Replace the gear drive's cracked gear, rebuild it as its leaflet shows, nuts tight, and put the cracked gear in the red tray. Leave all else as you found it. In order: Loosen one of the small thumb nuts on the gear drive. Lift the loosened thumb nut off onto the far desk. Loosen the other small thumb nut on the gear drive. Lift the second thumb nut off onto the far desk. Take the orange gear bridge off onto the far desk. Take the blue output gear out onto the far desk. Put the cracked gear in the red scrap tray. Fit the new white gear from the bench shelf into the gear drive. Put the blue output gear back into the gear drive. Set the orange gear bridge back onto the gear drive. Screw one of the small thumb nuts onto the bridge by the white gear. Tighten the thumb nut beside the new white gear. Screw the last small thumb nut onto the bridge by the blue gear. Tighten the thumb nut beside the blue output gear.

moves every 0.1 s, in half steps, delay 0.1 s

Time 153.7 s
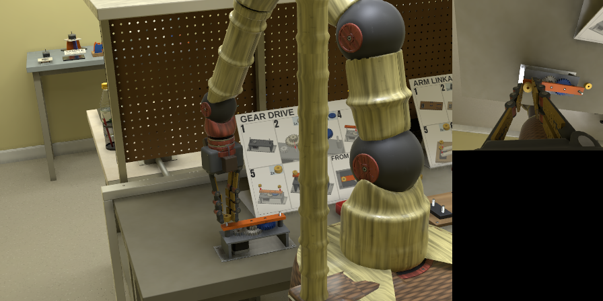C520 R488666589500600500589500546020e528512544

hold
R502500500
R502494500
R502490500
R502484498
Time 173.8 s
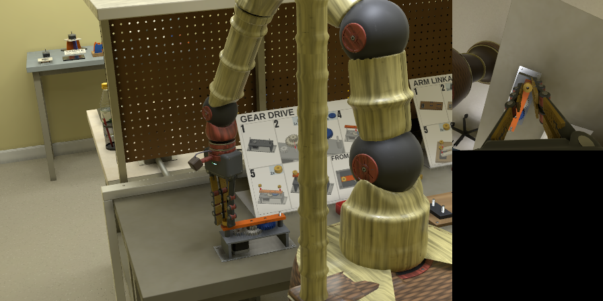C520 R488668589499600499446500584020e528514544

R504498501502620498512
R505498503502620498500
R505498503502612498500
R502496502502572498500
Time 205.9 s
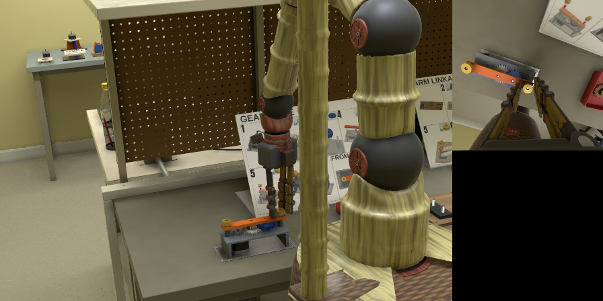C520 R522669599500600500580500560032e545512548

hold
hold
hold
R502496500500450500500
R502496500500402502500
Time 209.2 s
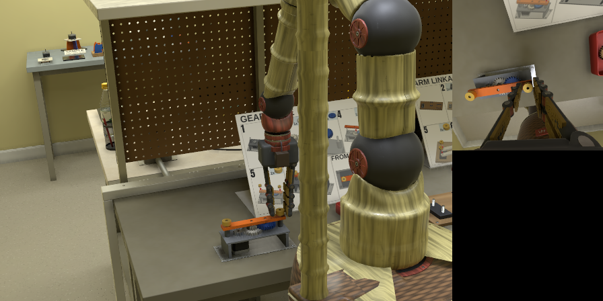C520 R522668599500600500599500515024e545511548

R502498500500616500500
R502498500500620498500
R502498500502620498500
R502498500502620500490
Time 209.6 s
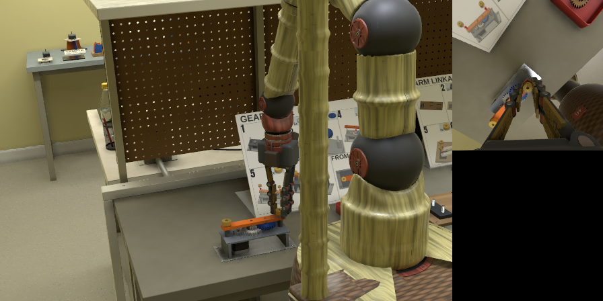C520 R522668599500600500580500440020e545512548

R502498500502618500500
R502498500500618500500
R502498500500618500500
R502498500502620500500
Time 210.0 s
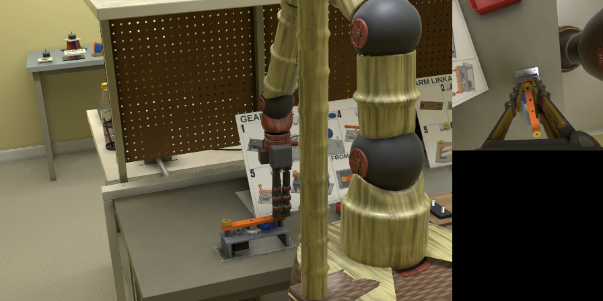C520 R522668599500600500503500400020e545512548

R500498498502620500500
R500498498502618498500
R500498500500618498500
R500498500500618500500
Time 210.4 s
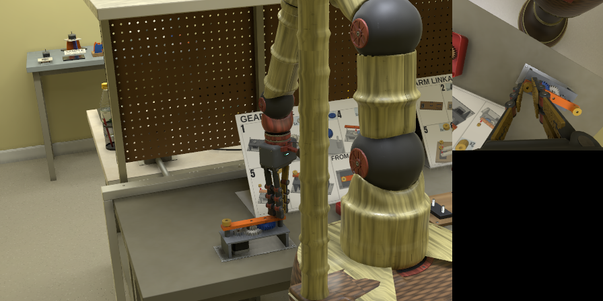C520 R523669599500600500424500435020e545512548

R500498498502618500500
R500498498502620500500
R500498500502620498500
R500498500502618498500
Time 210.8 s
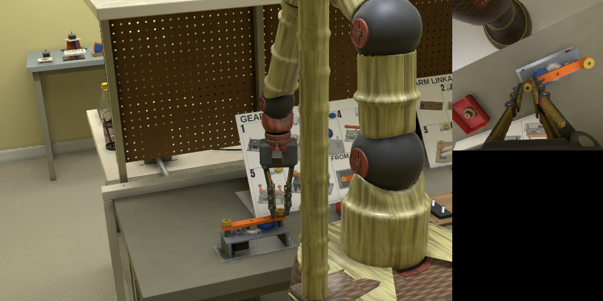C520 R523669599500600499402500519020e545512548

R500498500502618498500
R500498500502618500500
R500498500502618500500
R500498500502620498500
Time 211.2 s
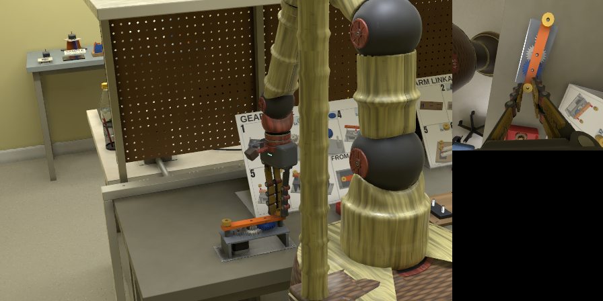C520 R523669599500600500453500588020e545512548

R500498500502620498500
R500498500502618500512
R500498500502618500500
R500498500502610500500
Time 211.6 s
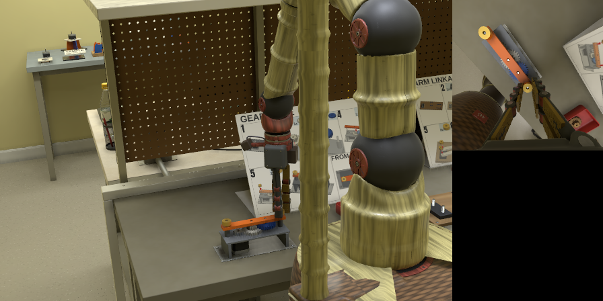C520 R523669599500600499540500592020e545512548

R500498500502570500500
hold
hold
R504496497500500500500
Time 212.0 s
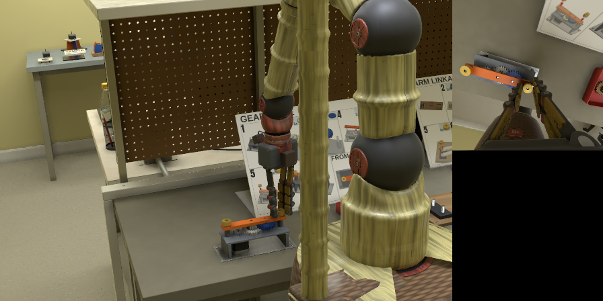C520 R522669599500600500581500558028e545512548

hold
hold
hold
R502498500500450500500
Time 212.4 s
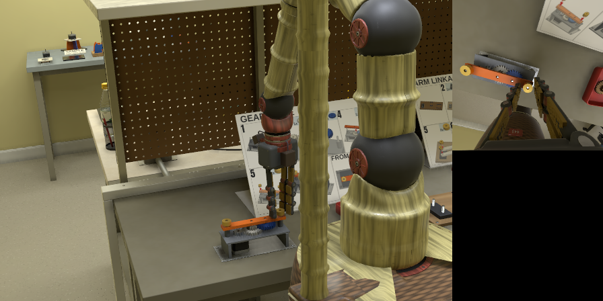C520 R522669599500600500581500558032e545512548

R502498500500400500500
R502496500500382502500
R502496498498382502500
R502496498498382500500
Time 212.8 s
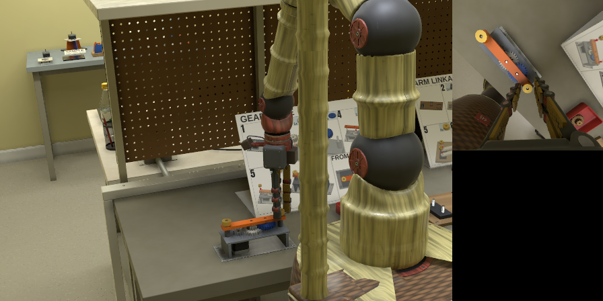C520 R522669599500600500524500597032e545512548

R502498500500380500500
R502498500500380502500
R504498499498382502500
R504496499498382500500
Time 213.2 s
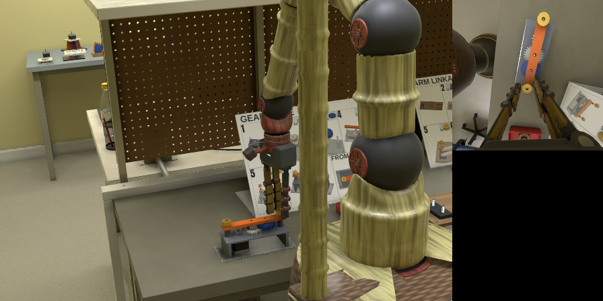C520 R522669599500600500439500579032e545512548

R502496500500382500500
R502498498500382502500
R502498498498382502500
R502496500498380500500
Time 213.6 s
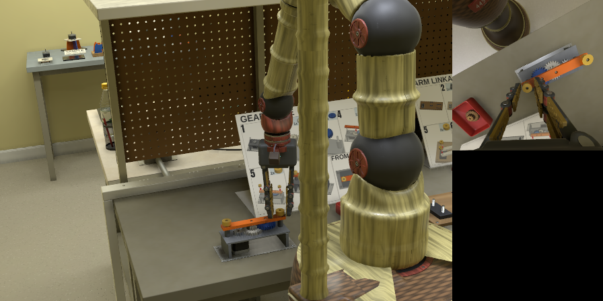C520 R522669599500600500400500503032e545512548

R502496500500380500500
R502498500500382502500
R504498497500382502500
R504498499500382500500
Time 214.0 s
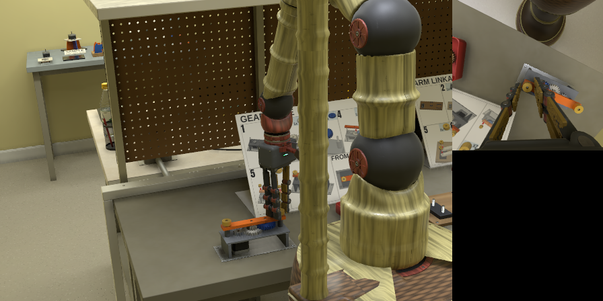C520 R522669599500600500436500423032e545512548

R502496500500382500500
R500496500498382502500
R502498500498380502500
R504498499500380500500
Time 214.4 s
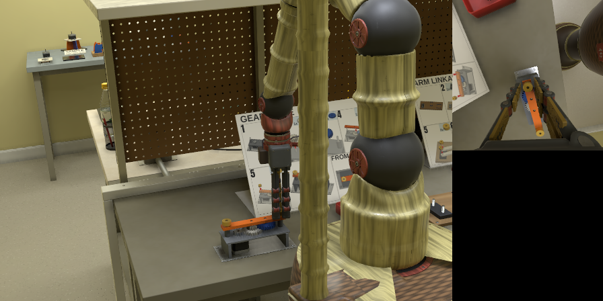C520 R522669599500600500520500402032e545512548

R504498497500382500500
R502496498500382502500
R502496498500382502482
R502496500500382502500
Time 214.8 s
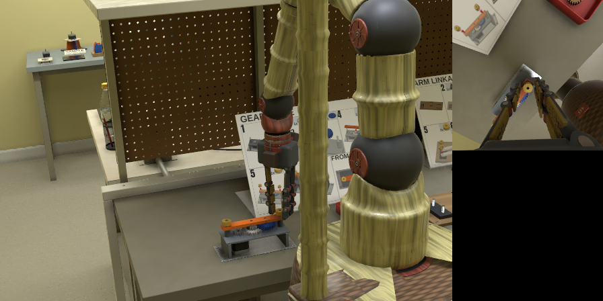C520 R522669599500600500589500454032e545512548

R502498500498390500500
R502498500500430500500
R502498500500484500500
R502496498500546500500
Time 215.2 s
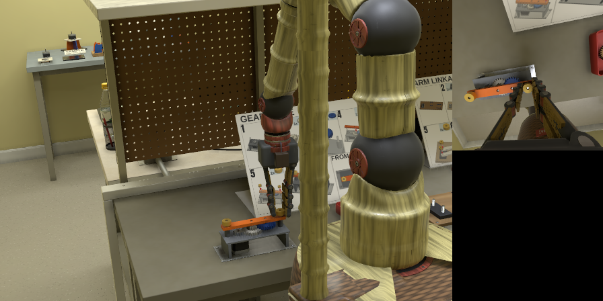C520 R522669599500600500599500516021e545512548

R502496498500594500500
R502496498500616500500
R502496498502620500490
R502496498502620498500
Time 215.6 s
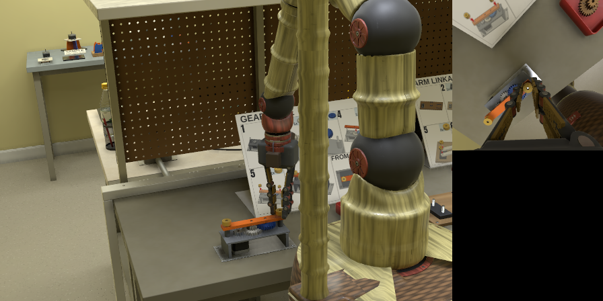C520 R523669599500600500587500450020e545512548

R500496498500620500500
R500496498500620500500
R500496498500620500500
R500498498500620500500
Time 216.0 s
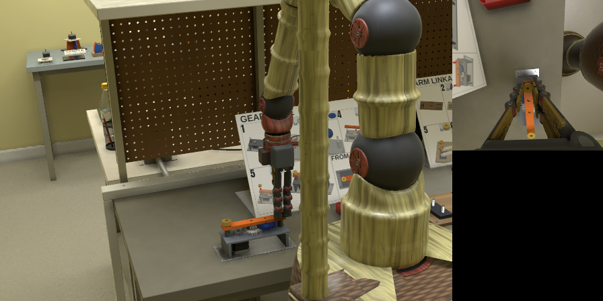C520 R523669599501600500515500401020e545512548

R500498498500620500500
R498498498502620500500
R498498500502620500500
R498498500502620500500
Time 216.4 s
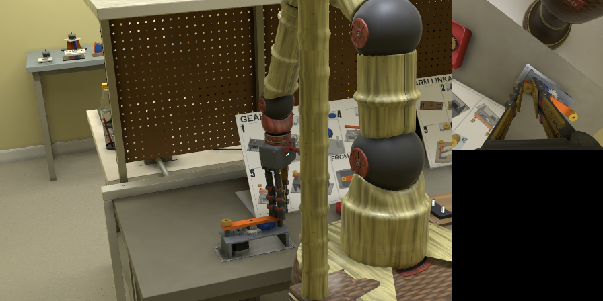C520 R523669599500600500432500427020e545512548

R498496500500618500500
R498496500502618500500
R500496500502620500500
R500496500502620500500
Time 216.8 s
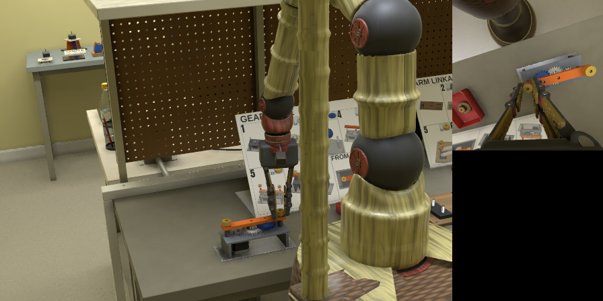C520 R523669599500600500400500507020e545512548

R500496502502620500500
R500496502502620498500
R500496502502618498500
R500496502502618498500
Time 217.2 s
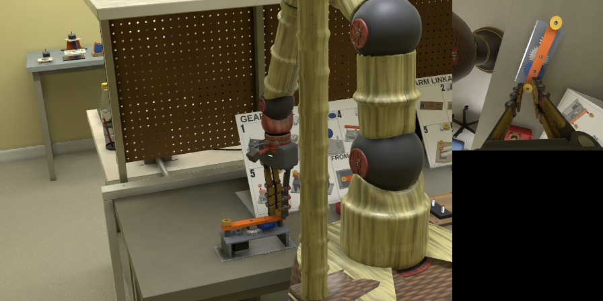C520 R522669599500600500444500583020e545512548

R502496502502620500500
R502496500502620500500
R502496500502618500512
R502496500500618500500
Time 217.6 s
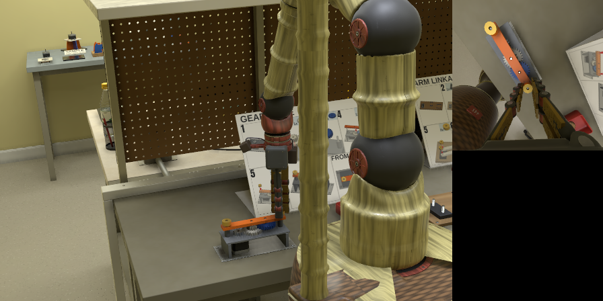C520 R522669599500600500530500595020e545512548

R502496500500610498500
R502496500502570498500
hold
R502496498500504500500
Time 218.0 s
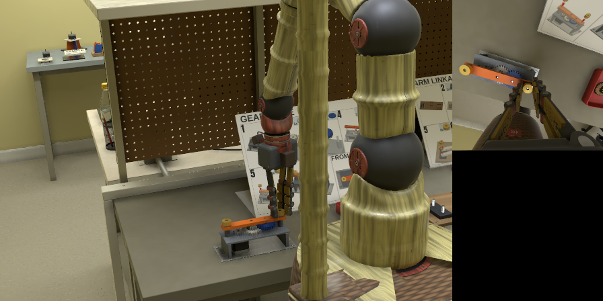C520 R522669599500600500581500559025e545512548

hold
hold
hold
R504498499500450502500
R504498499500400502500
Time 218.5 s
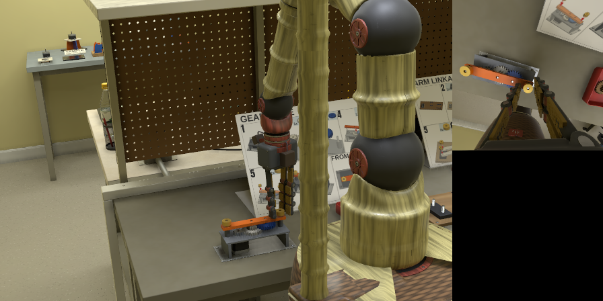C520 R522669599500600500581500558032e544512548

R502498498498382500500
R502496498498380500500
R502496500500382502500
R504498499500382502500
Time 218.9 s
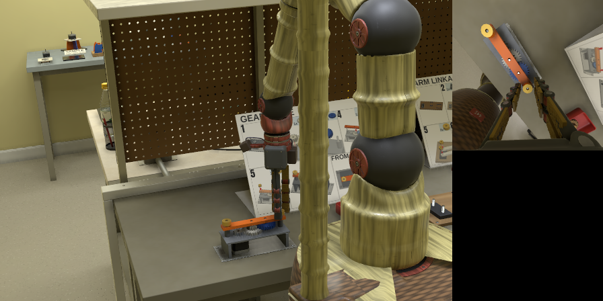C520 R522669599500600500513500599032e544512548

R504498497498382500500
R502496500498382500500
R500496500500380502500
R502498500500380502500
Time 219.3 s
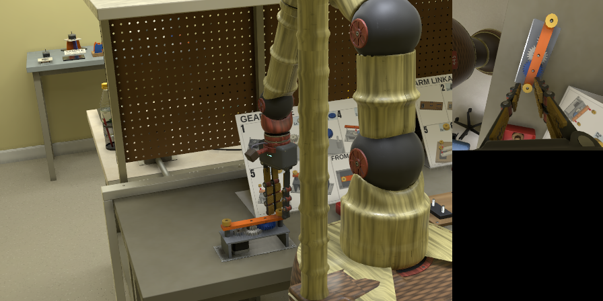C520 R522669599500600500431501573032e544512548

R504498497498382500500
R502496500498382500500
R502496500500382502500
R502498500500382502500
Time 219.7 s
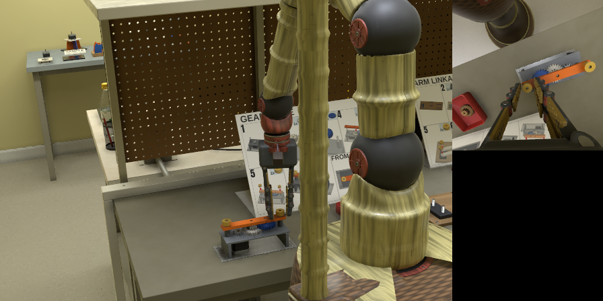C520 R522669599500600500400500491032e544512548

R504498497500382500500
R502496500500380500500
R502496500498380502500
R502498500498382502500
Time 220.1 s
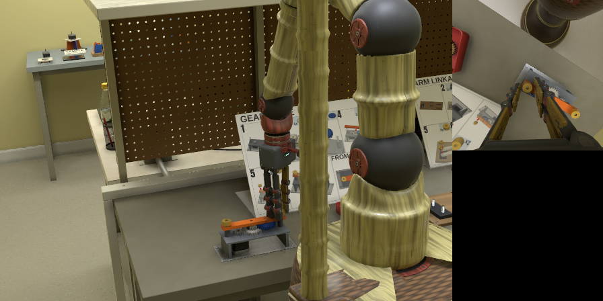C520 R522669599500600500445501417032e544512548

R502498500500382500500
R502498498500382500500
R502496498500382502500
R504496499500382502500
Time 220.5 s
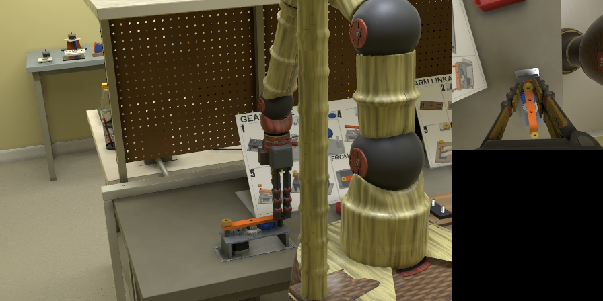C520 R522669599500600500531500405032e544512548

R504498499500380500500
R502498500498380500482
R500498500498382502500
R502498498500390502500
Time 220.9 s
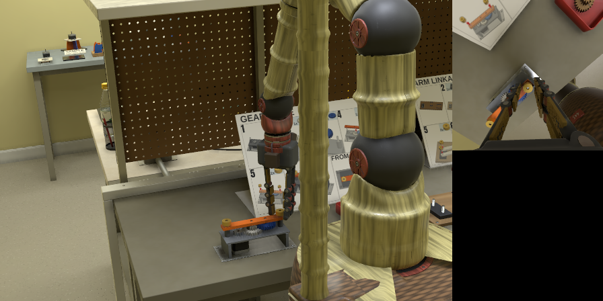C520 R522669599500600500594500465032e544512548

R504496497500432500500
R502496498500484500500
R502498500500546500500
R502498500500594500500
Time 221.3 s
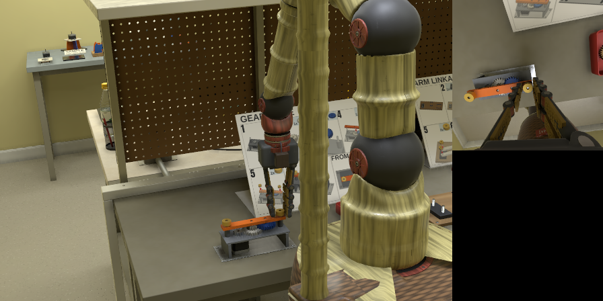C520 R522669599500600500599500515022e544512548

R502498500500614500500
R502498500502618500500
R502498498502620498490
R502498498500620498500
